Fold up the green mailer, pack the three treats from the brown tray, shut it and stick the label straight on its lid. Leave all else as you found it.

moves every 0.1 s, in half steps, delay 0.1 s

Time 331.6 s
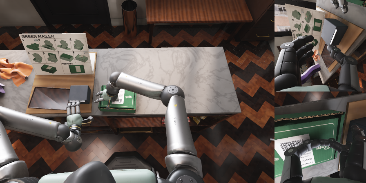C567 R453751343473596505404473503000t500492628i523580644m500504630r477578645e538660313 L414722322479543588510591459034t500527645i523475646m500475647r477476646e360643290

R523504486
R522504495i500499500
hold
hold
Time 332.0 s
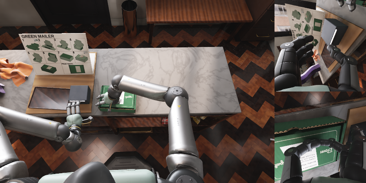C567 R456752339473596505404473503000t500492628i523578645m500504630r477578645e542661312 L414722322479542588510591459034t500527645i523475646m500475647r477475646e360643290

Ri500499500
R507504497
R515504498
R526504499
R525506517
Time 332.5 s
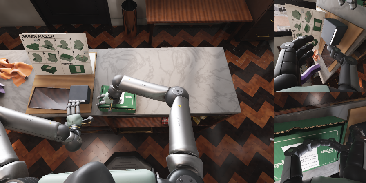C567 R457752339473596504404473503000t500492628i523577645m500504630r477578645e543661312 L414722322479543588510591459034t500527645i523475646m500475647r477476646e360643290

R515506537
R508506549
R504508551
R503506553
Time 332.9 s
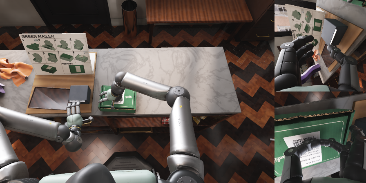C567 R459751345473596504404473503000t500492628i523577645m500504630r477578645e543660312 L415722321479542588509591459034t500527645i523475646m500475647r477475646e360643290

R502506550
R504506551
R506506548
R518506536e487492502
